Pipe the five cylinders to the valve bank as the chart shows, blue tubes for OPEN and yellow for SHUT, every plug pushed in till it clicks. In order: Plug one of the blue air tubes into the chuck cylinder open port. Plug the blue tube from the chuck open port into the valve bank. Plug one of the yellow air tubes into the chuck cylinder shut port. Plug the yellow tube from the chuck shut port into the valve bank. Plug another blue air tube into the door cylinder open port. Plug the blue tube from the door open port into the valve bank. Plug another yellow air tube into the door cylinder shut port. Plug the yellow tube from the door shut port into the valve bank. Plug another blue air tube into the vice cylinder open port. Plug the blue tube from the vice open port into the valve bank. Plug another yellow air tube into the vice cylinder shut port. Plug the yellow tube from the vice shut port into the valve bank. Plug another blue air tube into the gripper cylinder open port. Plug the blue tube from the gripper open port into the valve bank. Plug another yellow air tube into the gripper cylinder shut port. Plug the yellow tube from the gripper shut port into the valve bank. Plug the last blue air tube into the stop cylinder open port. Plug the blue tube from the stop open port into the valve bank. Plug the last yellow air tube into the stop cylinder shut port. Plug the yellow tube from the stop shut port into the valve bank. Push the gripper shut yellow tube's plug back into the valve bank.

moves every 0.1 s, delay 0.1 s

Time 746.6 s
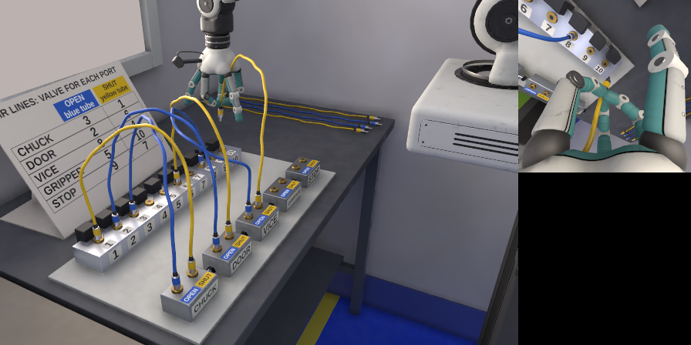C528 R473595529499600500568500574000t500492633i590471645m504503631r493507633l410471645e544476486

R503441495499527500500
R497449487499524500500
R489459477499520499500
R480470465500515499500
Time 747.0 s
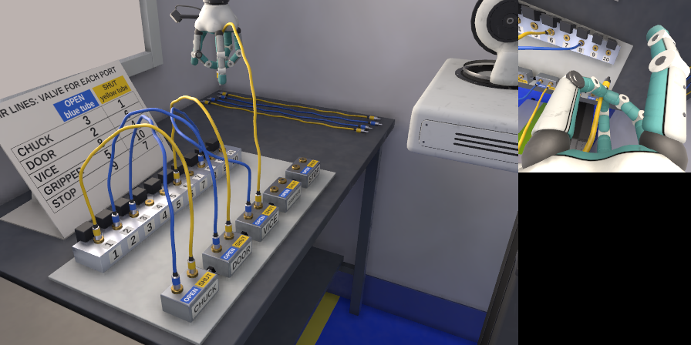C528 R473571525499600500591501542000t500492633i589471645m504503631r494507633l411471645e552465479

R473479456500510500500
R469485450499508500500
R468488449498507500500
R470493449496505501500
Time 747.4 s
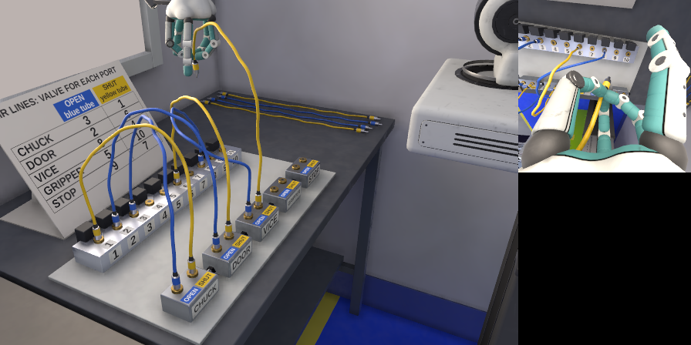C528 R460563504500600499596500527000t500492633i589471645m504502631r494507633l411471645e550464471

R471499449494504501500
R472505450491503502500
R474512451489501503500
R479522458490500503500
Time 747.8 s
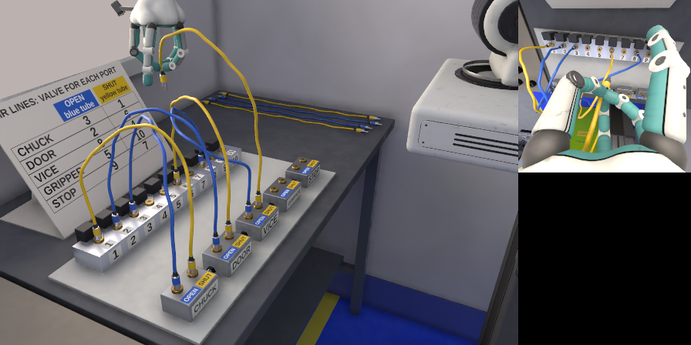C528 R446564481498599489598504522000t500492633i589471645m504502631r494507633l411471645e543468465

R484531467491500502500
R491542480494501502500
R496552490
R500557497498500501500
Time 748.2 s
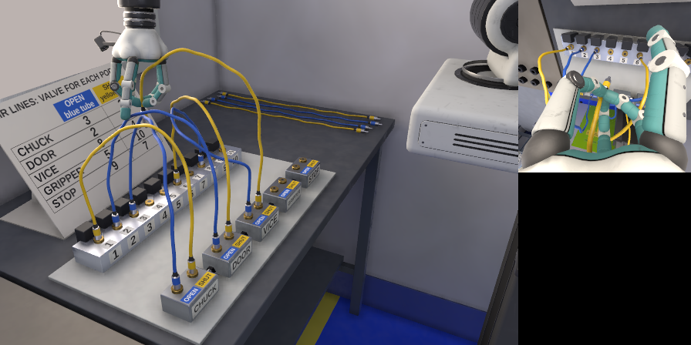C528 R440580468496598479598508520000t500492633i589471645m504502631r494507633l411471645e535476463

R502558500
R502552501
R502543501
R502533501
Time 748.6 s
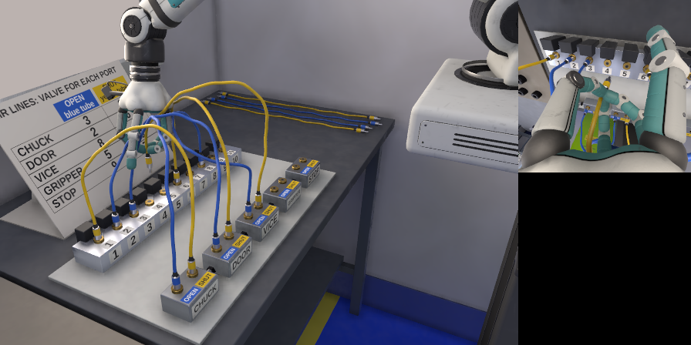C528 R439604467496597478598509520000t500492633i589471645m504502631r494507633l411471645e528487464

R502524501
R502513500
R501504500
hold
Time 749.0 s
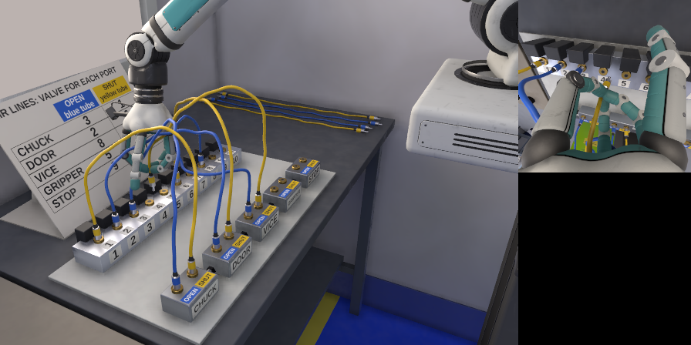C528 R439614467496597478598509520000t500492633i589471645m504502631r494507633l411471645e525494465

hold
hold
hold
R500502497500500501500
R498505493499500502500
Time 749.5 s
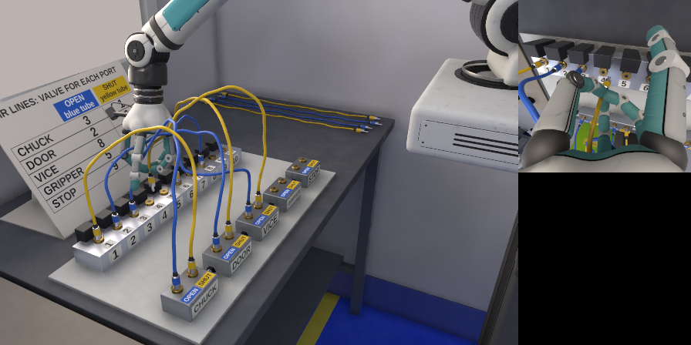C528 R439613467496597478598509520000t500492633i589471645m504502631r494507633l411471645e524494465

R497506492
R498506494499500501500
R500505496
R502504499500500501500
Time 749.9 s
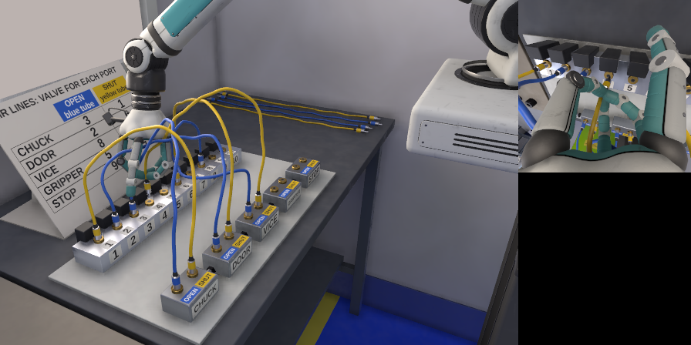C528 R438616464494597476597511520000t500492633i589471645m504502631r494507633l411471645e523496464

R502504500
R502505500
R502505500
R502505500
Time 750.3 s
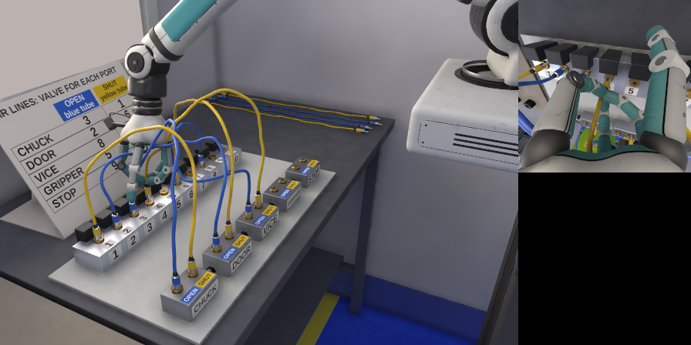C528 R438619464493597476597512520000t500492633i589471645m504502630r494507633l411471645e523497464

R502504500
R502503500
hold
hold
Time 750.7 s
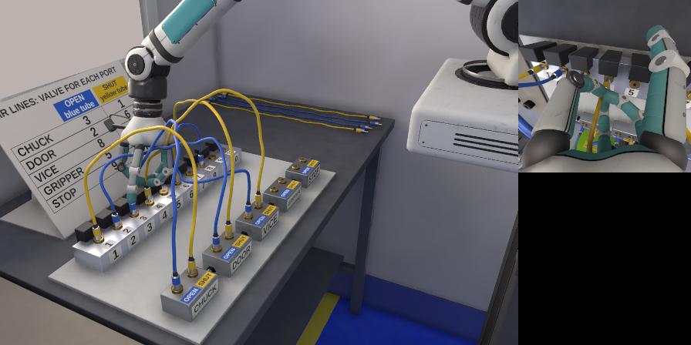C528 R438619464493597476597512520000t500492633i589471645m504502630r494507633l411471645e523498464

R502505500
R502507500
R503509500
R503510500
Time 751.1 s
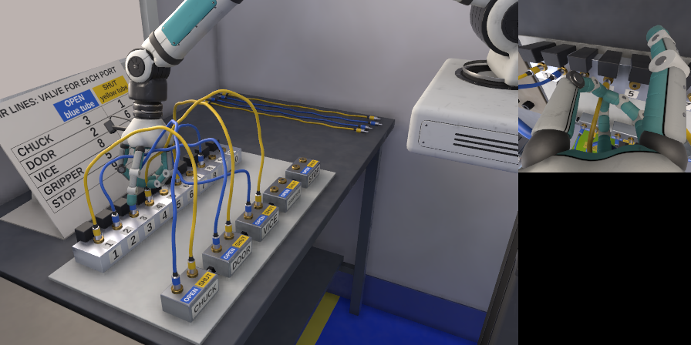C528 R438621464493597476597512520000t500492633i589471645m504502630r494507633l411471645e522498464

R503511500
R503512500
R503510500m491492490
R503508500t500516486
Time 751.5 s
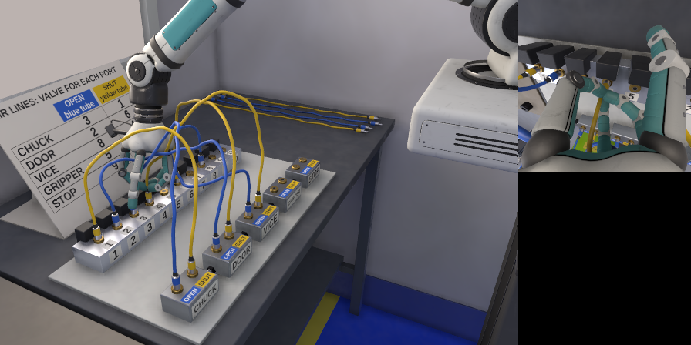C528 R438623464493597476597512520000t500492632i589471645m504502630r494507632l411471645e522500464

hold
hold
R503504500r511487488
R503500500
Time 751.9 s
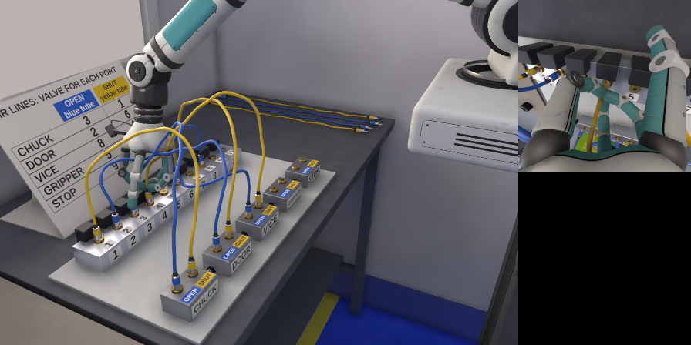C528 R438623464493597476597512520000t500492632i589471645m504502630r494507632l411471645e522500464

R502497500
R501495500
R502496500
R502497500
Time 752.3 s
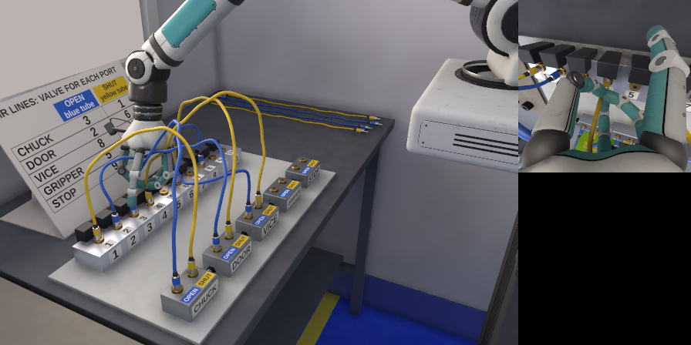C528 R438621464493597476597512520000t500492633i589471645m504502630r494507633l411471645e522499464

hold
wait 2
R501497501
Rt500510489i506498497m495496493r508491490l494498497
R501496501t500498496i516495491m501506499r501500496l487496492
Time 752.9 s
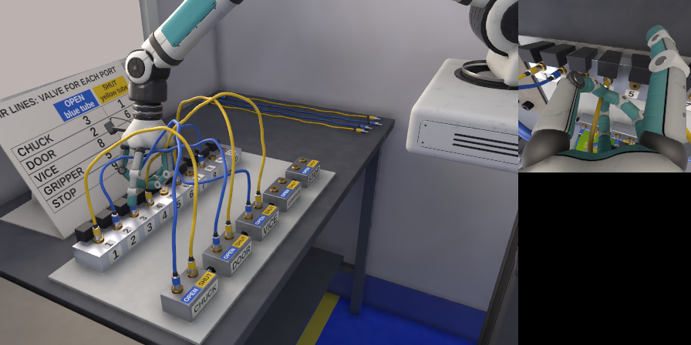C528 R438621464493597476597512520000t500492633i589471645m504502631r494507633l411471645e522498464

R501492501t500490500i517495489m506512502r496507500l480494487
R502484503503500500500t500489500i517495487m507513503r496508500
R503477506508499498500r496506500l487496490
R503469511515498495500t500497500m502504501r497504500l489496490
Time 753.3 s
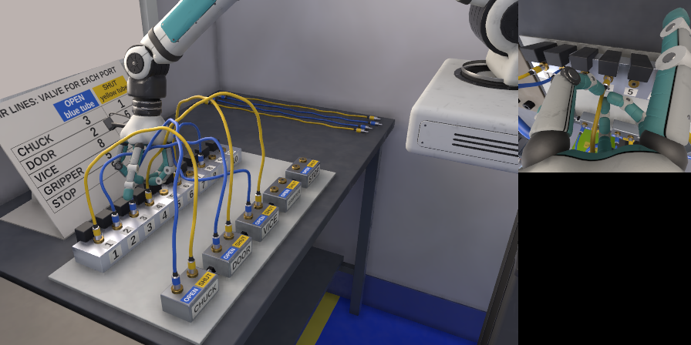C528 R438618465493597478597511520015t500484632i606466635m509511631r491513632l393465634e523496464

R502461516521498492500r499502500l491497491
R502452519525498489500r500500501l495498495
R502446520526497487500r501499500l502501502
R502442518522497490500l504501504
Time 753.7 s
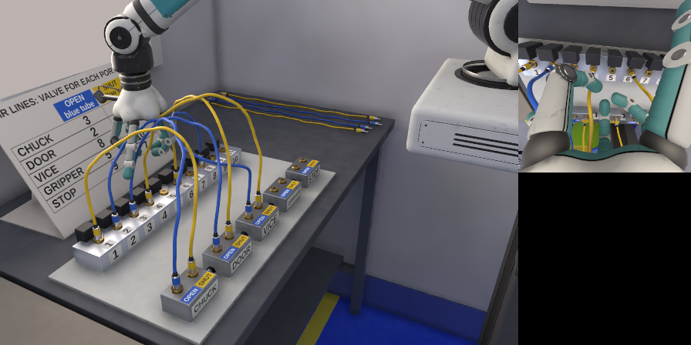C528 R438601471505600506597494524022t500481633i612464629m511515632r488516633l383462625e525490458

R503441515516498495500
R506441514508497501500l502501502
R509445515502496506500
R517459524499497506500
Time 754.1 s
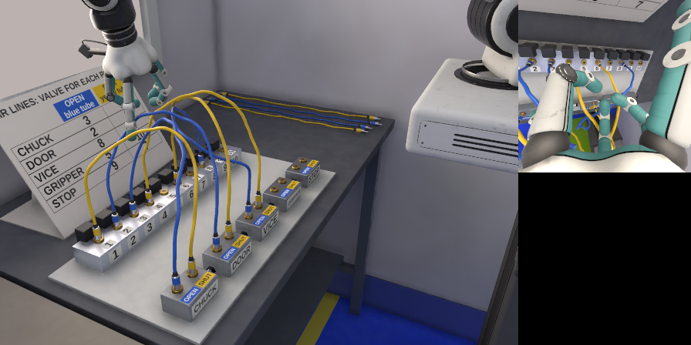C528 R439576479511595530595482525022t500481632i612464629m511515632r489515633l386463628e529482454

R526474533497498504500
R533487542495499502500
R537494548494500501500
R539498550494500501500
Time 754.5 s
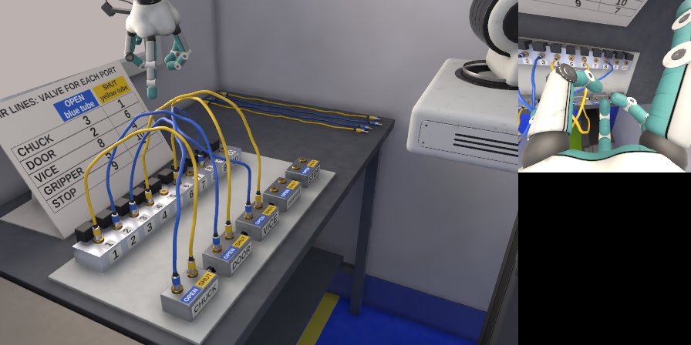C528 R449563493503597526595490529022t500481632i612464629m511515632r489515633l387463629e542467460

R540498549494500501500
R541497549494500501500
R540497549494500501500
R539500548495497500500
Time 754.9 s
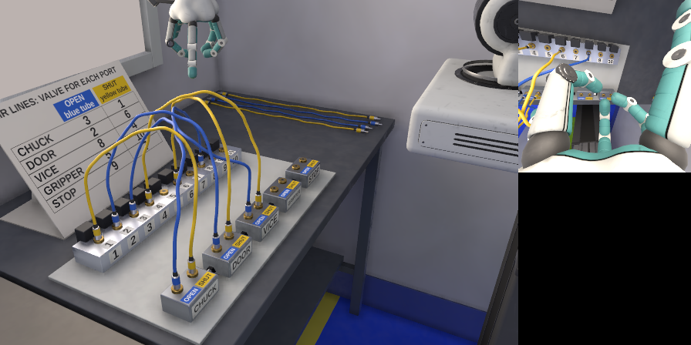C528 R466563515501599516595494530022t500481632i612464629m511515632r489515633l387464629e553461469

R537503546495492500500
R535508540496481500500
R531512532497473499500
R519508517498481499500
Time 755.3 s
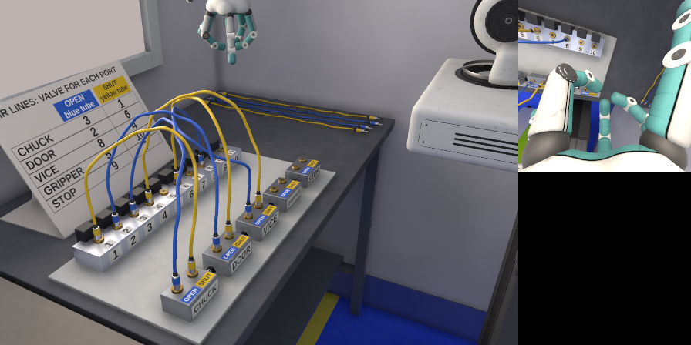C528 R482564534499600508589497545022t500481632i612464629m511515632r489515633l387464629e560459478

R507502505
hold
R501499499
hold
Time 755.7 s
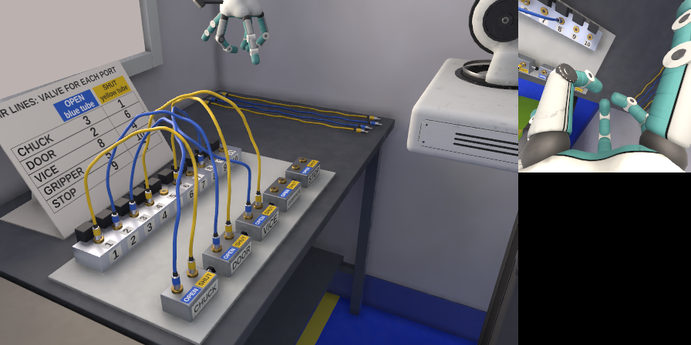C528 R486567539498600506581498559022t500481632i612464629m511515632r489515633l387464629e561459480

hold
R512508510499482499500
R523517520498464499500
R528521524498458498500
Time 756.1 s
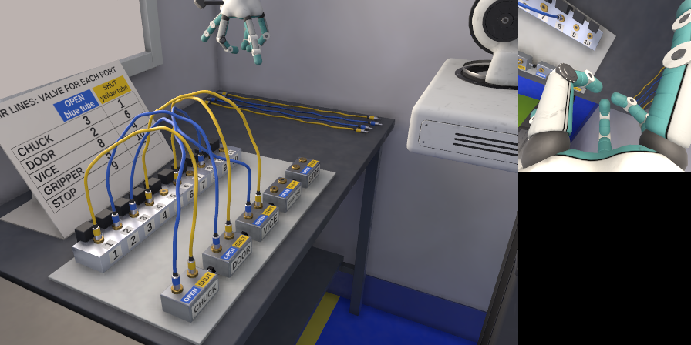C528 R488568540499600506574497568022t500481632i612464629m511515632r489515633l387464629e561460481

R528521523499458498500
R527521523499458497500
R527520524500457497500
R528521524500455497500
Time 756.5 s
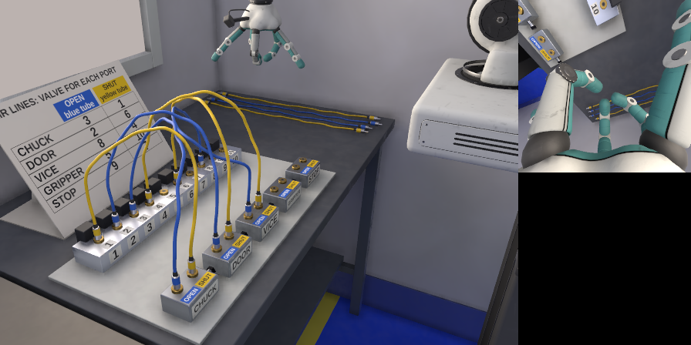C528 R500578551499600502518498598022t500481632i612464629m511515632r489515633l387464629e563462488

R529522524500454497500
R528523524501454497500
R528522524502454497500
R529522524503454497500
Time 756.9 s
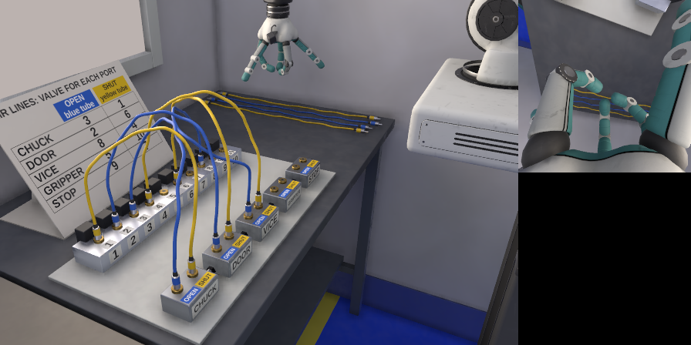C528 R512588562502600503450499587022t500481632i612464629m511515632r489515633l387464629e564467496

R529522524503454498500
R529521523503455498500
R528521522504457498500
R526520521504459499500
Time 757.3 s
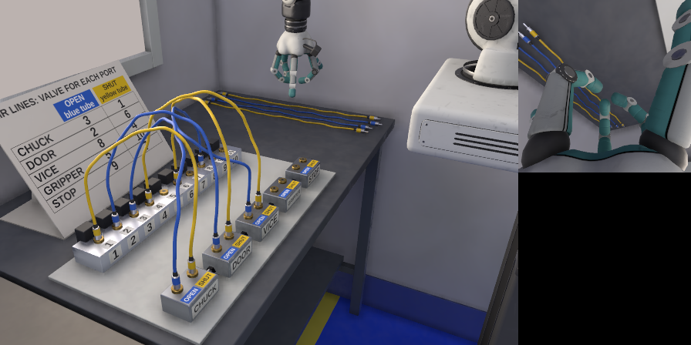C528 R524598573502600508406499534022t500481632i612464629m511515632r489515633l387464629e567470503

R525518520503461500500
R524518519503463500500
R523517518503464500500
R522516517503466500500
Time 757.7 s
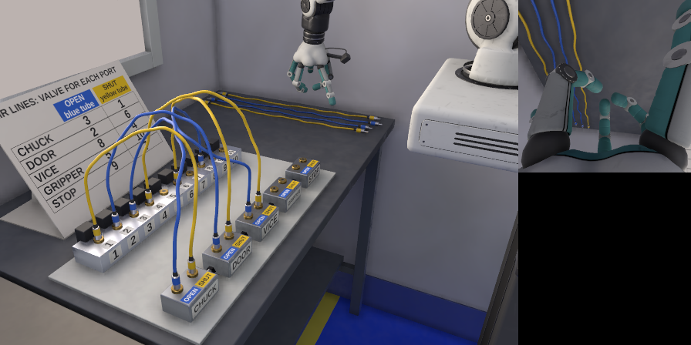C528 R535607583496599512403499474022t500481632i612464629m511515632r489515633l387464629e572475510

R522517518503467501500
R524522519502469501500
R524527520502474501500
R522531518502485501500
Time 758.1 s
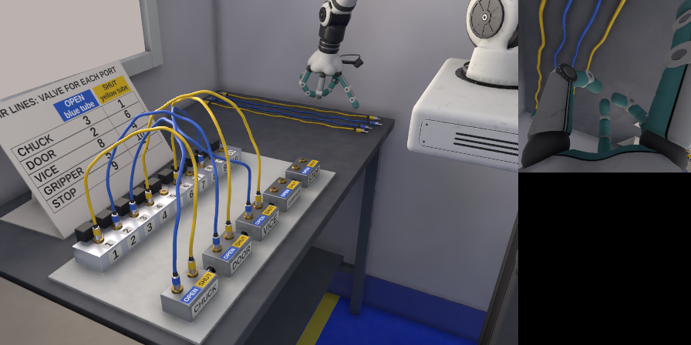C528 R545616591489599511428500431022t500481632i612464629m511515632r489515633l387464629e577481518

R518529514501494501500
R510517507
R504504502
hold
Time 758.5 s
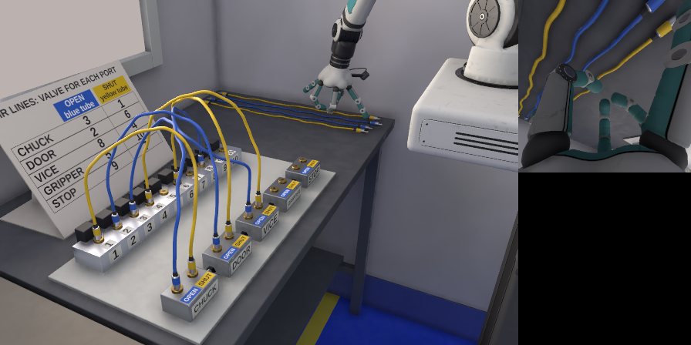C528 R552628598486598510439499421022t500481632i612464629m511515632r489515633l387464629e581491525

R500499498
hold
hold
hold
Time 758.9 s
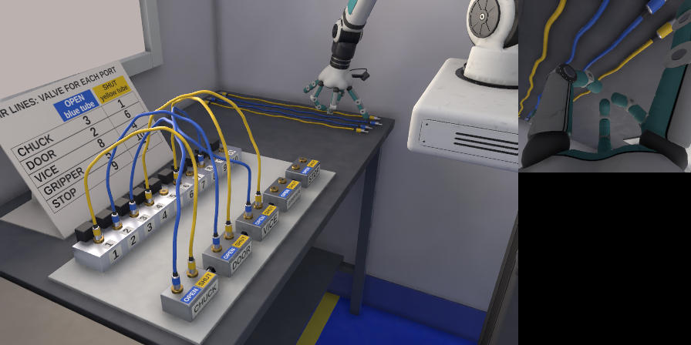C528 R552628598486598511439500421022t500481632i612464629m511515632r489515633l387464629e581491525

hold
R500498498
hold
R500498498
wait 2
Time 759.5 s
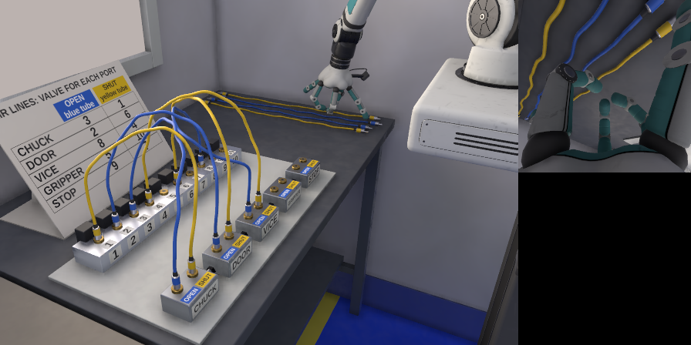C528 R552628598486598511439500421022t500481632i612464629m511515632r489515633l387464629e581491525

R500501497500498500500
R499510490500491500500
R498520484500486499500
R499521486500488499500
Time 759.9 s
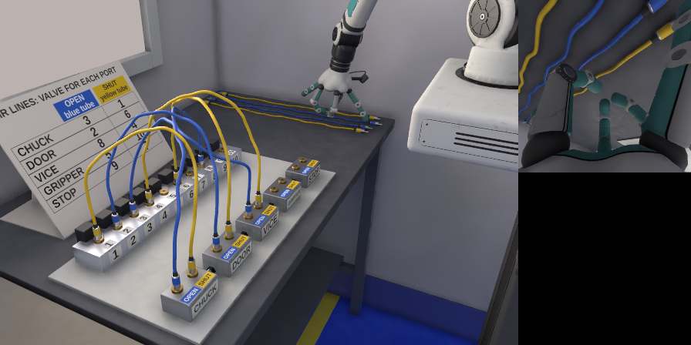C528 R552631595485598509446500416022t500481632i612464629m511515632r489515633l387464629e581492525

R501516493500493500500
R504509503
R507502509
R507491509
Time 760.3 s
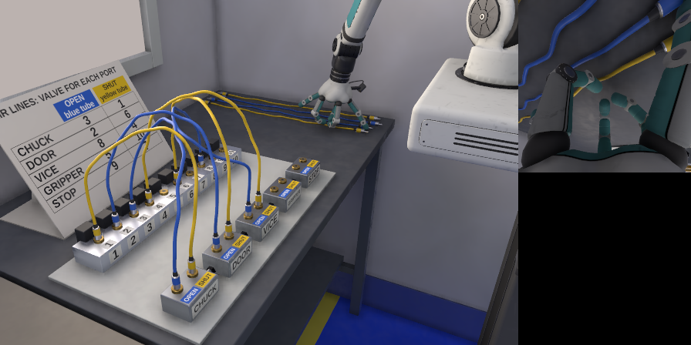C528 R552638594485599508454500411022t500481632i612464629m511515632r489515633l387464629e580497527

R508482506
R520480504499502497500
R537484503496505493500
R550491504494508490500
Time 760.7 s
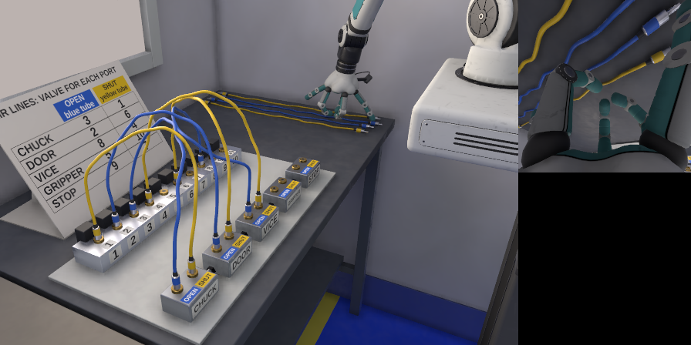C528 R560631597488599507452500412022t500481632i612464629m511515632r489515633l387464629e583494527

R554495504494509490500
R536498502496505493500
R513499500
R501499499500500499500
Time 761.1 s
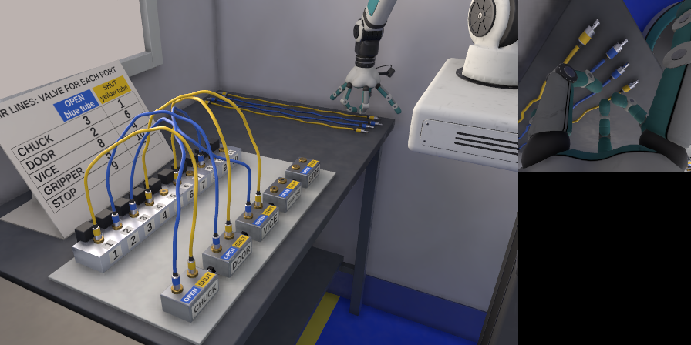C528 R578630599500600500444500417022t500481632i612464629m511515632r489515632l387464629e590494528

hold
hold
hold
R488489496501499502500
R474480493503497505500
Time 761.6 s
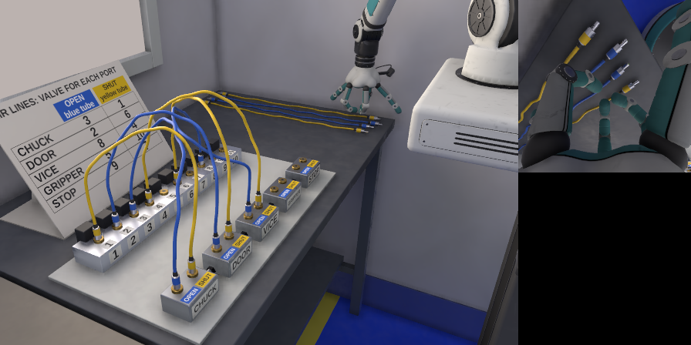C528 R578630599500600500444500417022t500481632i612464629m511515632r489515632l387464629e590494528

R461483490505495507500
R453494488505494508500
R455506490504494508500
R463513491503496506500
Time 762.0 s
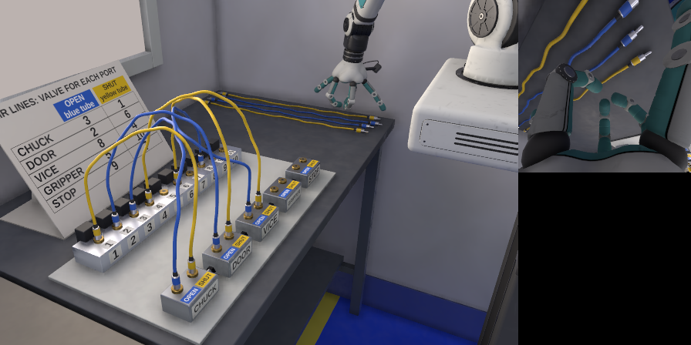C528 R561624595491599506450500414022t500481632i612464629m511515632r489515632l387464629e584488524

R479510494
R493502497501499502500
R500499499
hold
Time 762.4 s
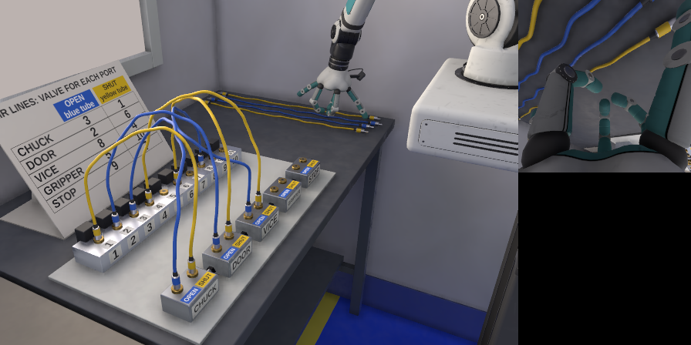C528 R550628593485599508453500412022t500481632i612464629m511515632r489515632l387464629e580490524

hold
R501513499
R501525499499500500500
R500523498
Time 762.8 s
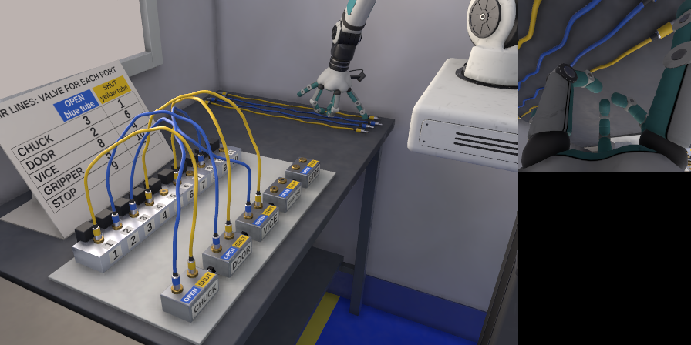C528 R551630593484598508453500411022t500481632i612464629m511515632r489515632l387464629e580491525

R499513496
R496505490
R494497486
R497485490
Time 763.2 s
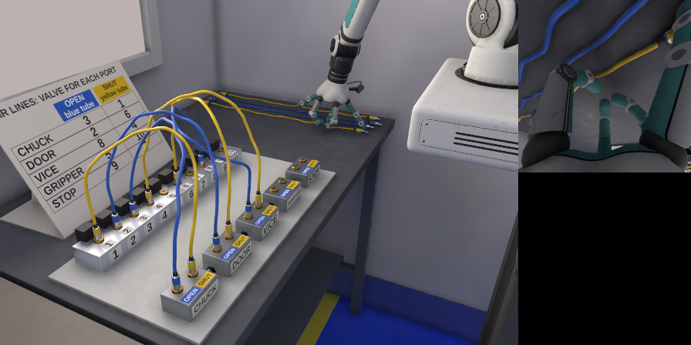C528 R550638592484599507454499411022t500481632i612464629m511515632r489515632l387464629e579496527

R506478497500499498500
R527481505498498495500
R547490511496496492500
R558495514495496491500
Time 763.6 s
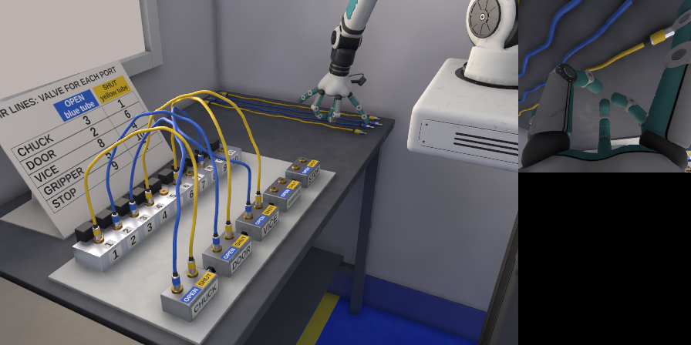C528 R554631590488599506455500411022t500481632i612464629m511515632r489515632l387464629e581490524

R557498513495496491500
R536498508497497494500
R512499502
hold
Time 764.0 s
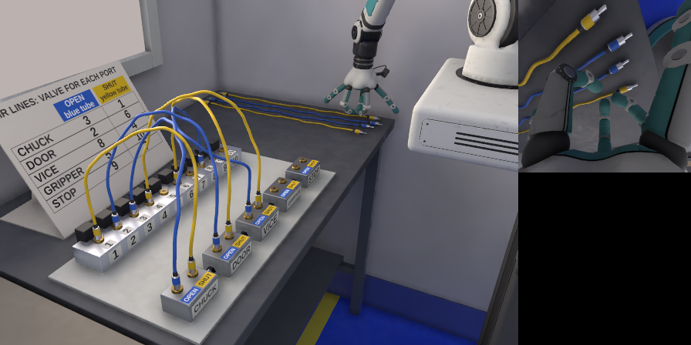C528 R576630596499600499460499408022t500481632i612464629m511515632r489515632l387464629e589493528

hold
hold
hold
R501513499
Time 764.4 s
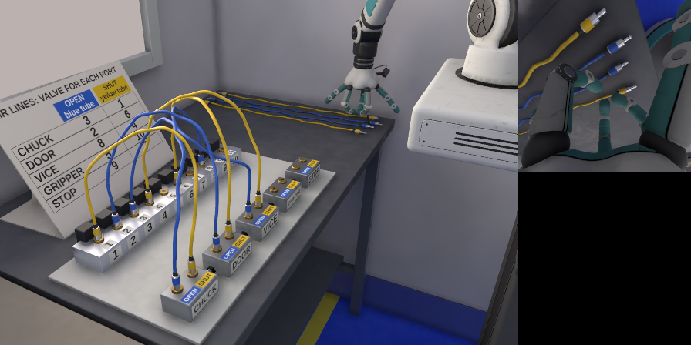C528 R576630596500600499460499408022t500481632i612464629m511515632r489515632l387464629e589493528

R501526498501499499500
R501525498
R501517499
R501512499
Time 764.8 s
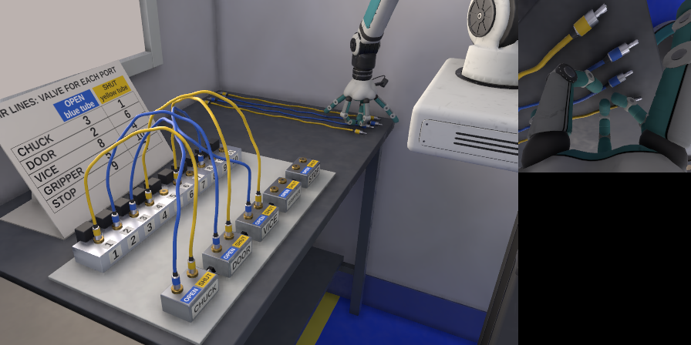C528 R576640596501600500461500408022t500481632i612464629m511515632r489515632l387464629e588499530

R501508499
R500504499
hold
Rt500500501
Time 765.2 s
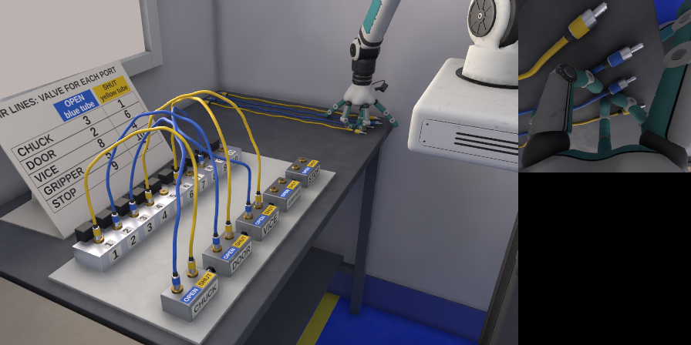C528 R576643596501600500461501408021t500481632i612464629m511515632r489515632l387464629e588502531

hold
Rr499500501
Rm501500501
Rt500502501m500499501r500499501
Rt500505500m498496500r502496500
